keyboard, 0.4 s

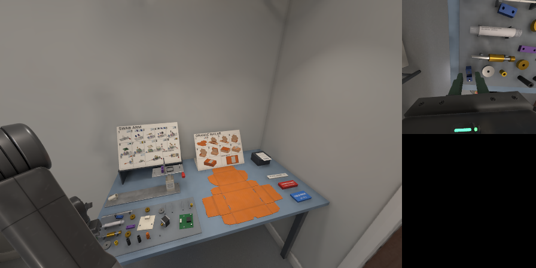R -471 670 334, 0 100 0, 92 0 39, 28. Camera 707, 0 40 92, 100 0 0

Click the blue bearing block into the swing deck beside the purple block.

> f16
